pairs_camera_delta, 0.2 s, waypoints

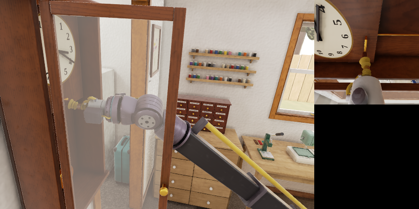R -212 2 460, -100 -8 3, -5 83 56, 40. Camera 1818, 6 -94 -34

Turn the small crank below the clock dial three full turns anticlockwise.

position x=-1 y=+20 z=+19 rotation rx=-0.1 ry=+0.1 rz=-0.1
